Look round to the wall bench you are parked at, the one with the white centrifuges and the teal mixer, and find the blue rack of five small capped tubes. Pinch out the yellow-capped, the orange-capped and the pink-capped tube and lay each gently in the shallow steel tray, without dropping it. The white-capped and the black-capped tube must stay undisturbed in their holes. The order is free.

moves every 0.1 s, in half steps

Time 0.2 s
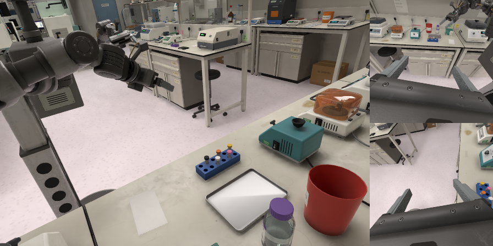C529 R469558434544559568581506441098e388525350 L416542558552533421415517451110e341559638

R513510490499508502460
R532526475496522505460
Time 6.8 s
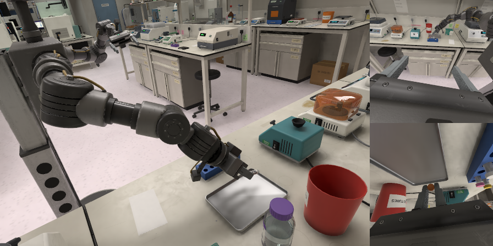C529 R533613373566573520464507593016e428538363 L416542558552533421415517451110e341559637

R506548490516520500500
R503534497
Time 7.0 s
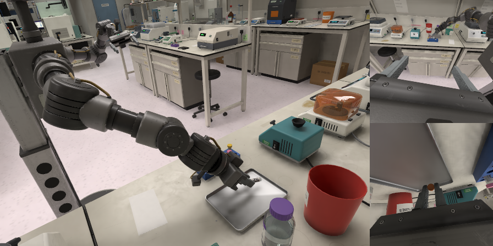C529 R534618372567571520471500596016e430539364 L416542558552533421415517451110e341559637

R500518497
R500506500
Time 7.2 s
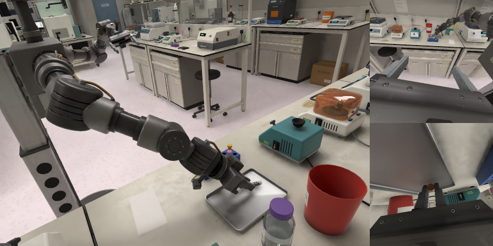C529 R534620372567571519472500596016e431540365 L417542558552533421415517451110e341559638

hold
hold
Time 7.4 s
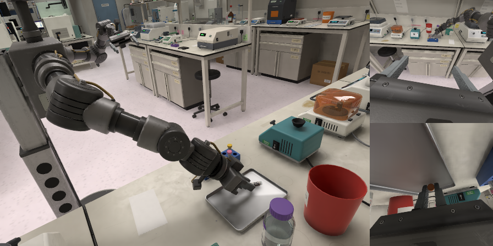C529 R534620372567571519472500596016e431540365 L416542558552533421415517451110e341559638

hold
R499500502502500501515
R499500502502500501511
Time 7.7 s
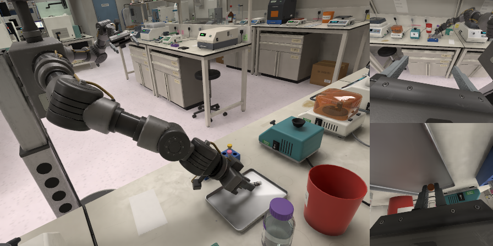C529 R534620372567571520472500596021e431540365 L416542558552533421415517451110e341559637

hold
R500500500
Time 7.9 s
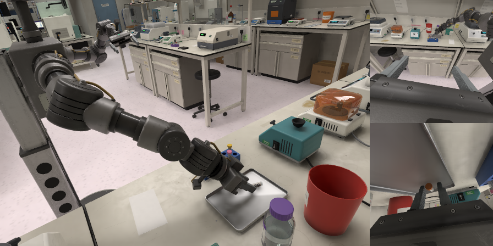C529 R534620372567571520472500596027e431540365 L416542558552533421415517451110e341559637

R500496500
R500490500
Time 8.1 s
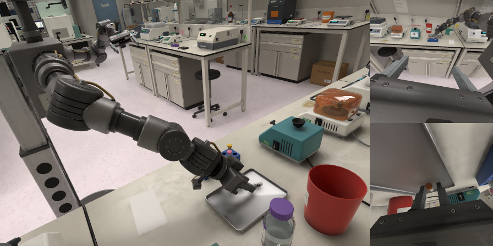C529 R534620372567571520472500596027e431540365 L417542558552533421415517451110e341559637

R499476504493492499500
R495456512483480499500
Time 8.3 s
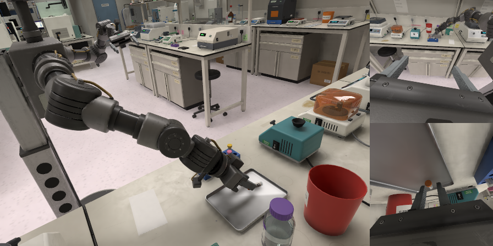C529 R534617372567572520468503595027e430539364 L417542558552533421415517451110e341559637

R493444518467464498500
R490446521450444497500
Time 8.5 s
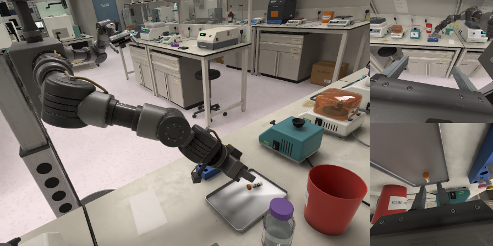C529 R533611374564574520455515588027e429538363 L416542558552533421415517451110e341559637

R490456528437430497500
R488464529433424496500
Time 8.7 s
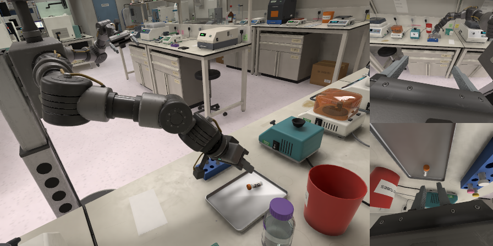C529 R532607377561577519436534568027e429536363 L416542558552533421415517451110e341559637

R486468535430422496500
R483472538429422497500
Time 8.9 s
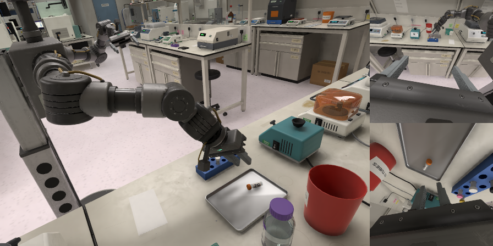C529 R530604380557581515421548539027e429536364 L417542558552533421415517451110e341559637

R481476544427420496500
R481482547427420496500
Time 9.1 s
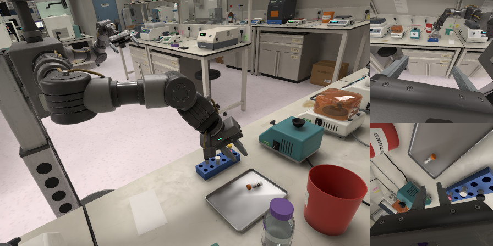C529 R528601385555583510417555502027e430536364 L416542558552533421415517451110e341559637

R481490547427420496500
R481494547429422497500
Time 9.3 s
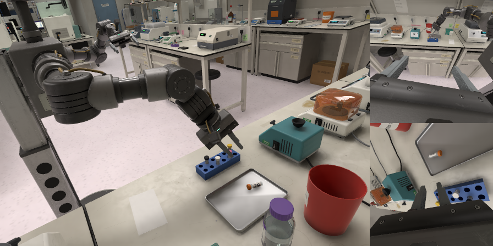C529 R526601390554584504422552465027e431536365 L416542558552533421415517451110e341559637

R481500547429420497500
R481504547429420495500
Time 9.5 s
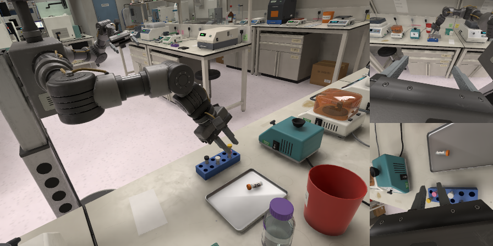C529 R524601394555584498437540433027e433536366 L417542558552533421415517451110e341559637

R483510545430422496500
R482512543433426496500
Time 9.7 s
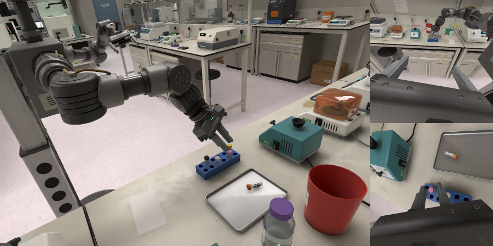C529 R522602399558581493459522412027e434537367 L416542558552533421415517451110e341559637

R487512534446440496500
R491512523463460497500
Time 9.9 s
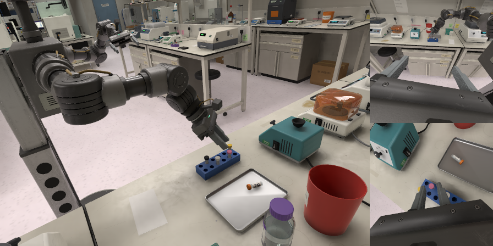C529 R521603402560579490478505403027e435538367 L416542558552533421415517451110e341559637

R497506510482480500500
R499502504494492500500
